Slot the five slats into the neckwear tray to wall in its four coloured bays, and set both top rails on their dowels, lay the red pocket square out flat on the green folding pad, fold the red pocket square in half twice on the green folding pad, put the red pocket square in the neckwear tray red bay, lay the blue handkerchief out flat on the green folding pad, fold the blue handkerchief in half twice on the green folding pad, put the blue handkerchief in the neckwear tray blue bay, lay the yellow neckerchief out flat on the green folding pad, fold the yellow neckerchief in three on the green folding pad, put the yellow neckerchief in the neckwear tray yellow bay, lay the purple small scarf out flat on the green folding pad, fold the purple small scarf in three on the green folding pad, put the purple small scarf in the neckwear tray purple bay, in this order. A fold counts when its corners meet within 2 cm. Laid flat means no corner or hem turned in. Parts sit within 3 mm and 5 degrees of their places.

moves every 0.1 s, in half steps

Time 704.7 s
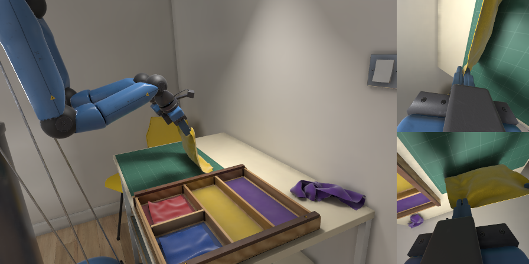C518 R483583498538586534462482590002e400545429 L470582541554581524426559467006e361545521

R474522487499500501500 L473522489
R474522487499500501500 L474522487
R473524489497500500500 L473524489500502497500
R473524489497500500500 L473522489
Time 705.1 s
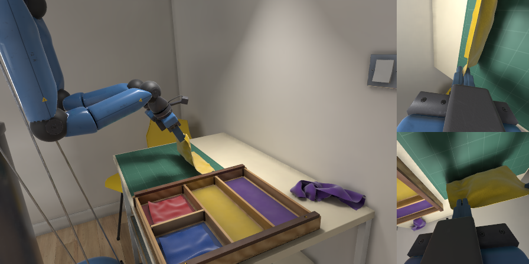C518 R477588495538587532462483591002e395546425 L464587539555580524427560468006e353546520

R471524487 L473520489
R473522489499500501500 L473522489
R474522487496500502500 L473524489
R475522488 L475522488501500499500
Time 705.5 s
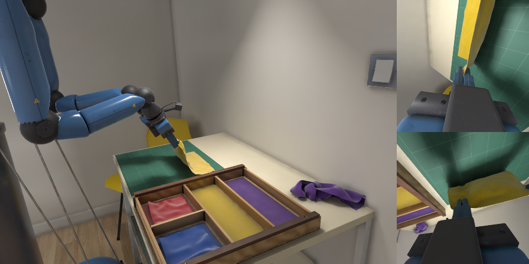C518 R471593493537588531462484591002e390546422 L458592536555580524427560468006e347546520

R473524489499498501500 L475522488
R473524489499498501500 L475522488
R474524487496500502500 L474524487
R474524487496500502500 L474524487500500497500
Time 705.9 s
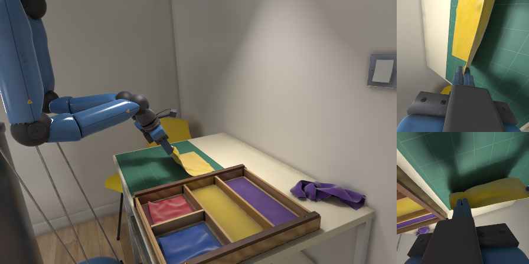C518 R465598490536589529462486591002e387546418 L453597533556579524427561468006e341546520

R473524489 L473524489
R474524487497498500500 L473522489
R474524487496498502500 L474522487
R474524487496500502500 L475524488
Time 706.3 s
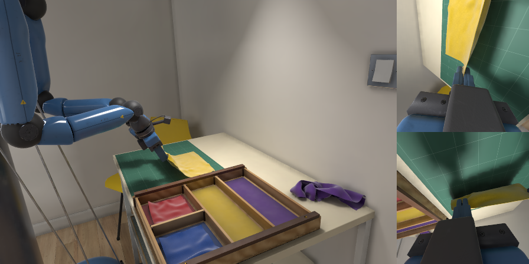C518 R459604487535590527461487591002e383545414 L447602531557579524428562468006e335545520

R473524489496500502500 L474524490501500499500
R473524489 L473524489
R474524487497498503500 L473526489
R473524489496498502500 L473526489
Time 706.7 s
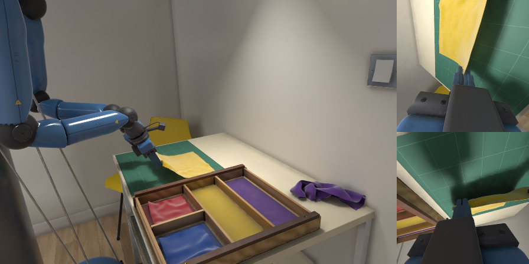C518 R453609485533591525460489591002e381545411 L441608528557578525428562469006e330544521

R473524489496500502500 L474524490500500497500
R474524487496500502500 L474526487
R475524488496498502500 L475524488
R474524490494498503500 L474524490
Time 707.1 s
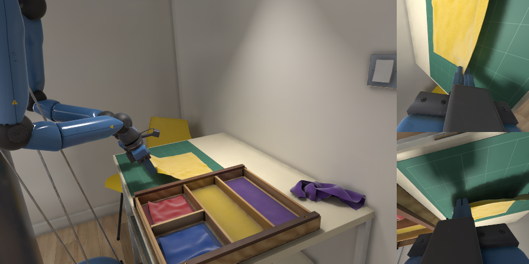C518 R447615482532592522460492591002e380544408 L435613526558578525429563469006e326544523

R473524489 L475526488501500499500
R474524487496500502500 L475526488
R475524488494500503500 L475524488
R478522491 L478522491
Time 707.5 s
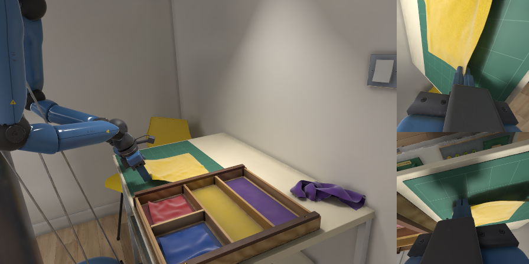C518 R442620480530593520460494591002e379544406 L430618524559577525430564469006e324543525

R481518491496498502500 L483518492
R485512492 L487514494
R490508493499500501500 L491510495
R494506497 L494506497
